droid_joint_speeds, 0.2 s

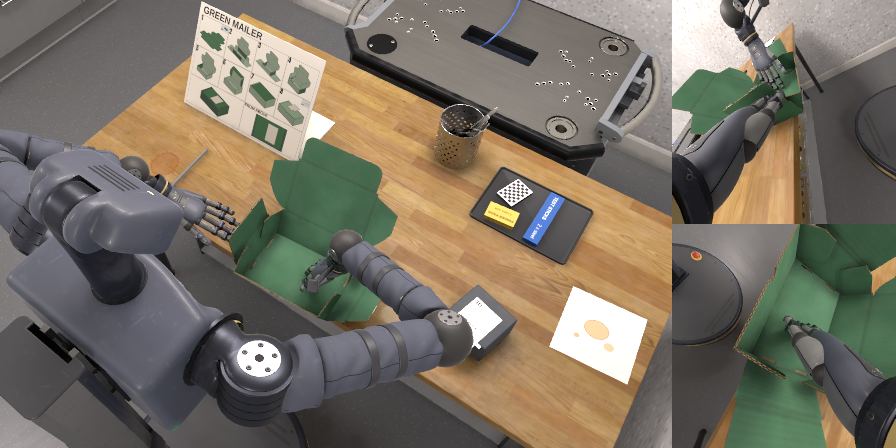R joints 71 37 -103 104 71 -59 -15, 420 -118 786, -1 -42 -91, 6 91 -42, 29, tips 55 104 74, 26 141 100, 4 154 101, -18 145 97, -40 123 85. L joints 36 82 -74 123 100 -26 -53, 339 237 830, 5 -12 -99, -34 93 -13, 28, tips 56 -104 75, 28 -144 97, 4 -150 106, -17 -145 98, -40 -123 85. Torso joints 708. Base. Camera -102 -491 2063, 45 32 -83, 59 -81 0

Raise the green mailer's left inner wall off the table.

[0.00, 0.00, 0.00, 0.00, 0.00, 0.00, 0.01, 0.86, 0.000, 0.000, 0.000, 0.000, 0.000, 0.000, 0.002, -0.003, 0.007, 0.000, 0.000, 0.000, 0.000, 0.000, 0.000, 0.23, -0.47, 0.22, -0.51, 0.57, -0.84, -0.84, 0.70, 0.000, 0.000, 0.000, 0.000, 0.000, 0.000, 0.000, 0.000, 0.000, 0.000, 0.000, 0.000, 0.000, 0.000, 0.000, 0.000, 0.000, 0.000, 0.00]
